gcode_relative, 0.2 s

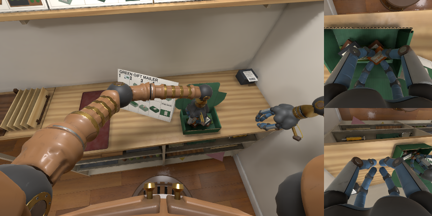R 485 -563 195, 22 28 -93, 56 75 36, 18, tips 0 -19 179, 18 0 178, 0 19 178, -19 0 179. L 565 -209 74, 0 0 -100, -78 63 0, 41, tips 0 29 177, 25 1 177, 1 -32 177, -25 1 177. Base. Head 1 57. Camera 106 -4 923, 54 1 -84, 2 -100 0

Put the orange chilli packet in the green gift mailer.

T1 G91 G1 X0.0 Y0.0 Z0.0 A0.0 B0.0 C0.0 S18.7
T2 G91 G1 X0.0 Y0.0 Z0.0 A0.0 B0.0 C0.0 S35.3
T2 M100 (thumb) 0.0 23.6 8.1
T2 M100 (index) 30.5 -0.7 13.1
T2 M100 (middle) -0.8 -28.3 11.6
T2 M100 (ring) -30.8 0.0 13.3
